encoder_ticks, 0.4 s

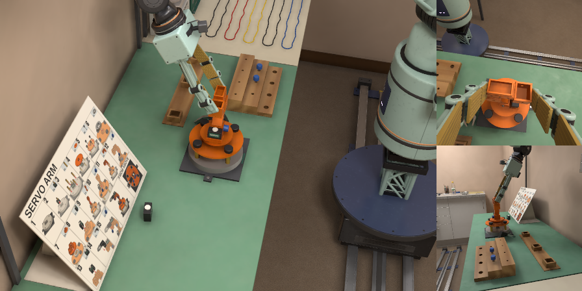R joints -32 47 71 15 88 -152, 665 499 238, -50 0 -87, 0 100 0, 87. Torso joints 54. Base. Camera 426 1780 1339, 12 -70 -71, -98 -20 4
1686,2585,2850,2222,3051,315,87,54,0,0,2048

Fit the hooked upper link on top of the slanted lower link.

1686,2586,2854,2222,3046,314,99,54,0,0,2048
